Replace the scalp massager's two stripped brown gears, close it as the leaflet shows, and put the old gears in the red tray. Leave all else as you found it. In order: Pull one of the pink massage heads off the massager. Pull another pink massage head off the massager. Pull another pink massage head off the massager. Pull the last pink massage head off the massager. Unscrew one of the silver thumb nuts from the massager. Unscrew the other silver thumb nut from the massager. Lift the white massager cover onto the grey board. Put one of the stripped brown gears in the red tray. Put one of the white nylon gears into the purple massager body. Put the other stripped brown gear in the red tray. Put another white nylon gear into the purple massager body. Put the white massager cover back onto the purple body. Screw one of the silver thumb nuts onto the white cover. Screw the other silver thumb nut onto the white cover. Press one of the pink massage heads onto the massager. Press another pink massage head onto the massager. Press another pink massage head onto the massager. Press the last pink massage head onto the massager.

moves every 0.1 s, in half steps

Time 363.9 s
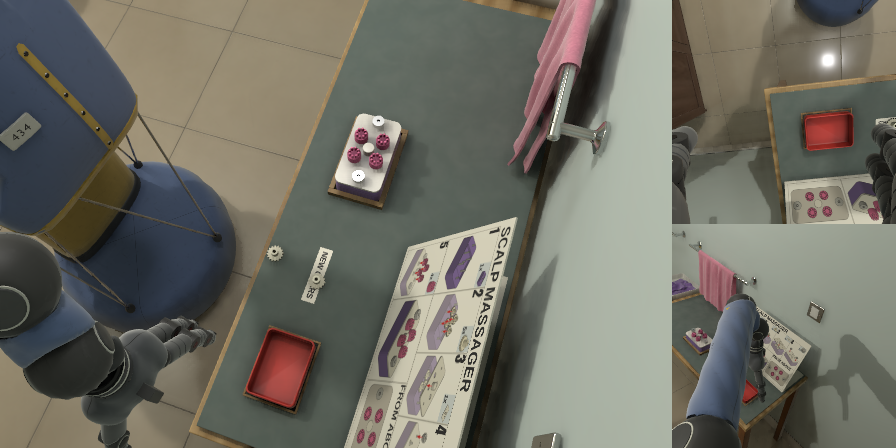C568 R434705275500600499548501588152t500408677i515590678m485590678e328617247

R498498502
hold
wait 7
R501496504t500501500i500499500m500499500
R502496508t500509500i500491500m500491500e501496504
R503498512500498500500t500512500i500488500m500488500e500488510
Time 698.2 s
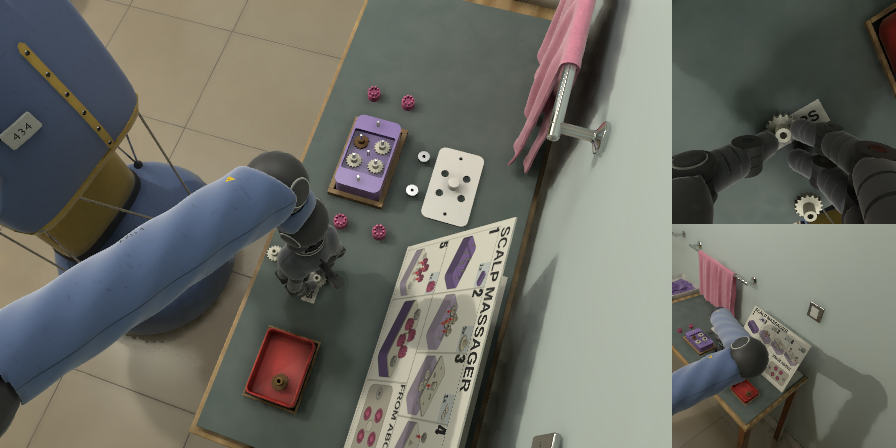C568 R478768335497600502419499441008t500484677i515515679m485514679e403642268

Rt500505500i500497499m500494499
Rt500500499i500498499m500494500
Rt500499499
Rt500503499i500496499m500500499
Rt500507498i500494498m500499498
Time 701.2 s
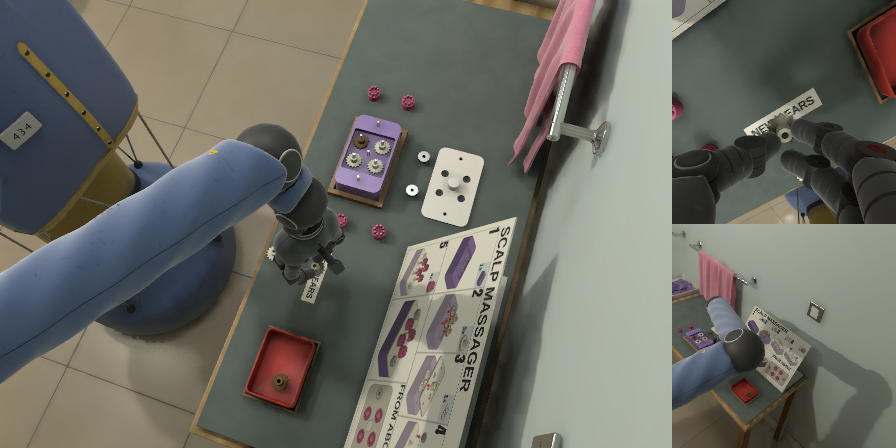C568 R479753338497600502419499441003t500486676i515515679m485508676e401633272

R529474567497498505500
R530484573499498504500
R531490575499496504500
R531488575
R529488576498498502500e544496568
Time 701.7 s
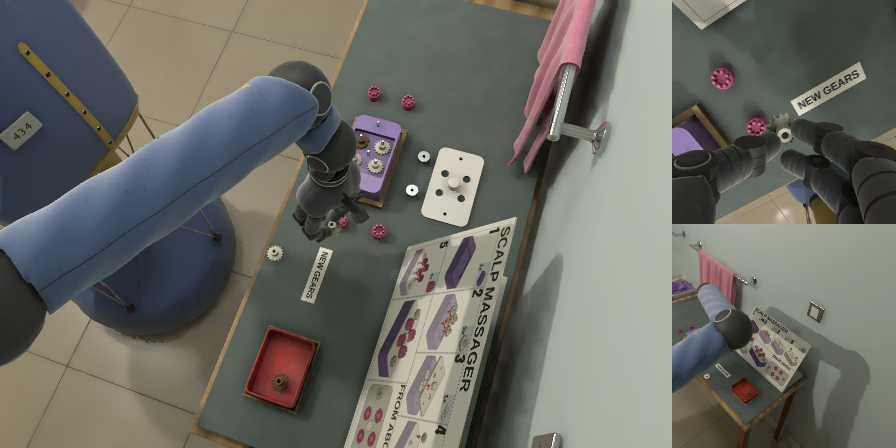C568 R487749357493600500421495439003t500486676i515515679m485508676e413631289

R528488574498498502500
R530488573498496502500e538490580
R532490573499496504500e530476592
R530490573
R528490574498498502500e533494583
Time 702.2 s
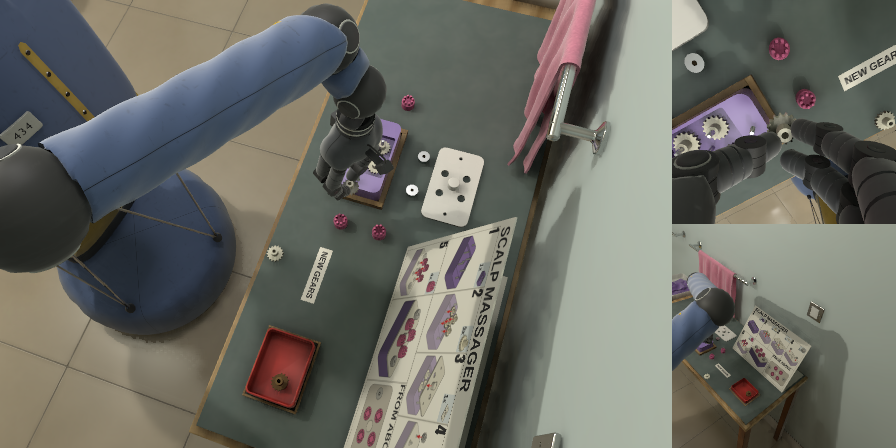C568 R496747376490599498423491437003t500486676i515515679m485508676e422626311

R528494574498496502500
R526494574
R523498569
R519502559500500500500
R514508546
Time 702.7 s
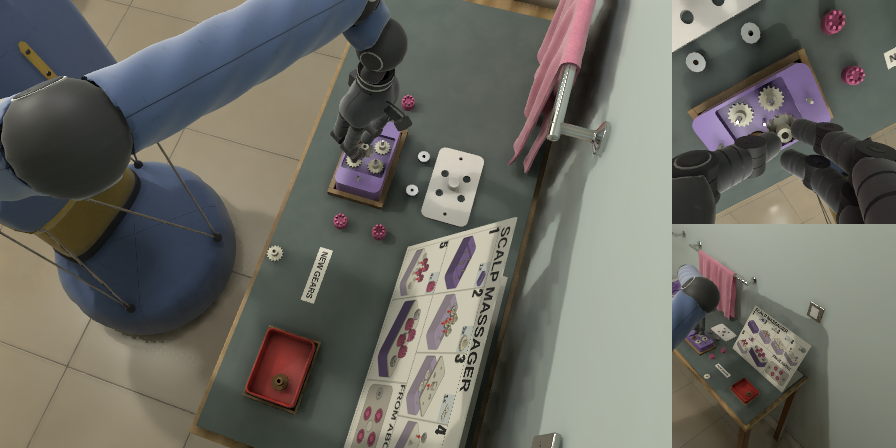C568 R502746392488599497424489436003t500486676i515515679m485508676e429628329

R509512533
R505512515
R499510506
hold
hold
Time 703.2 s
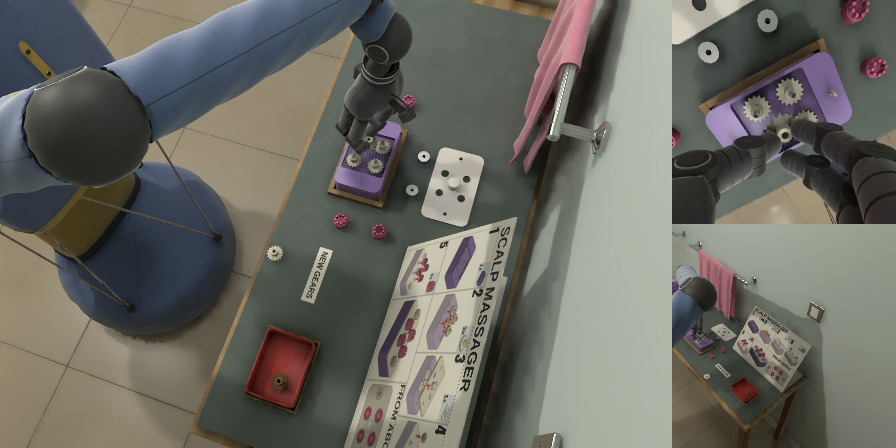C568 R504749398488599497424489436003t500486676i515515679m485508676e432630333

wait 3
R498500498
hold
R498498500
hold
hold
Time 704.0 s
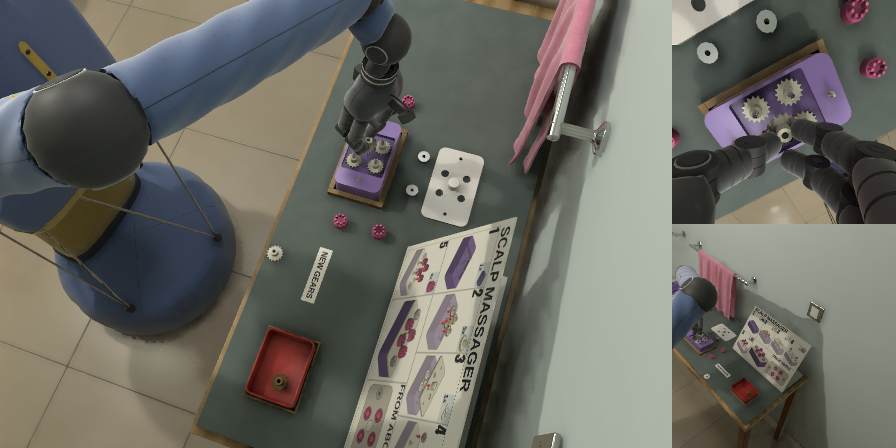C568 R504749397488599497424489436003t500486676i515515679m485508676e432630332

R498500500
R498504500500498500500
R498508500
R498510500500498500500
R498510500
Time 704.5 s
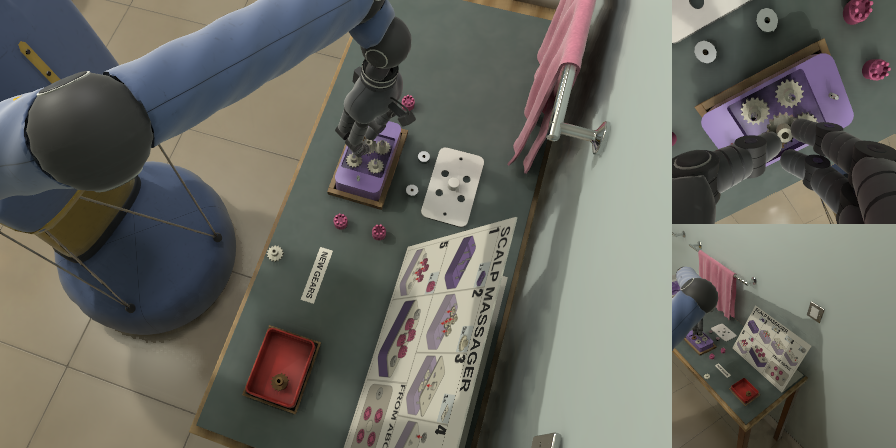C568 R504751397488599497425489435003t500486676i515515679m485508676e432631332

R498510500
R498508500
R498506500
hold
hold
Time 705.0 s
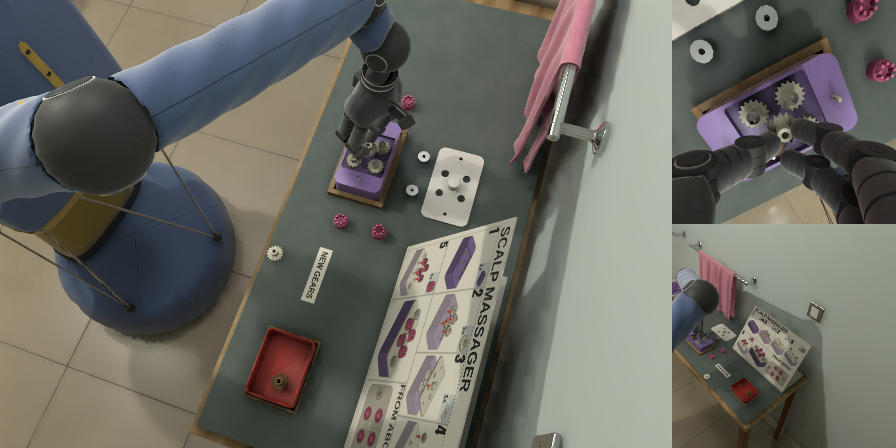C568 R504754397488599497425489435003t500486676i515515679m485508676e433633331

hold
R498498502
R500502502
R500504502
R498504502
R498502502
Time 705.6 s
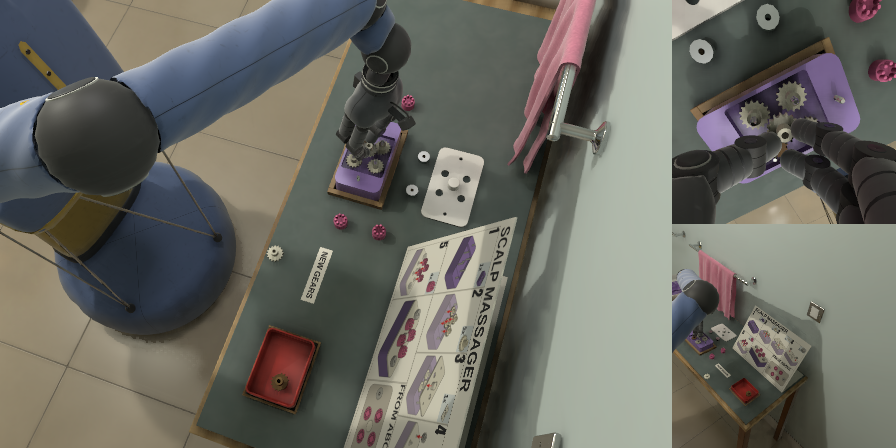C568 R504755397488599497425489435003t500486676i515515679m485508676e433633332

R498502500
R498502500
R498502500
R500502502
R500504502
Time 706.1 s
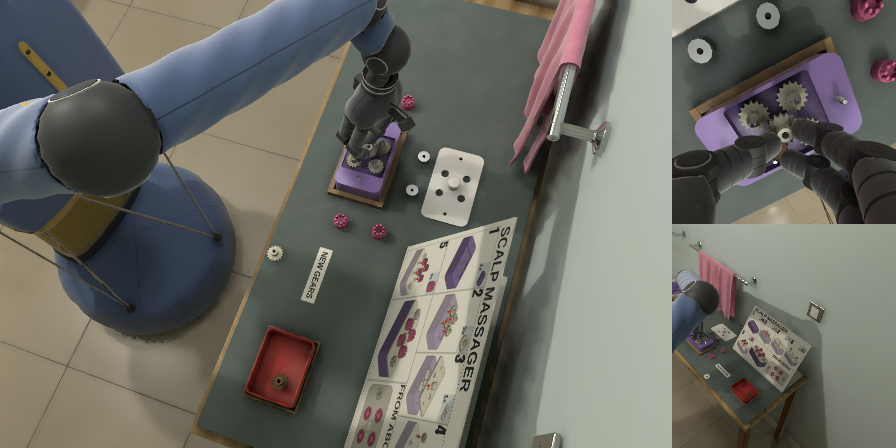C568 R504756397488599497425489435003t500487676i515516679m485508676e434634331

R498504500
R498504500
R498502500
R498502500
R498502500
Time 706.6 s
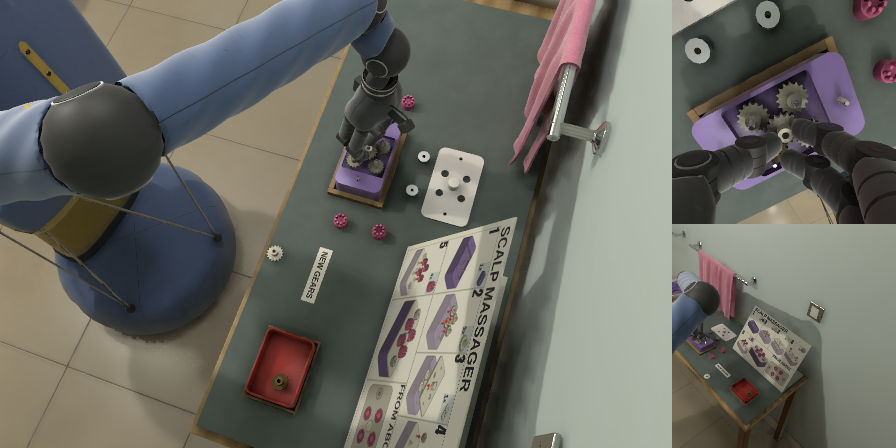C568 R504757397488599497425489435003t500487676i515516679m485508676e434635331

R498504500
hold
R498502502
R498502502
hold
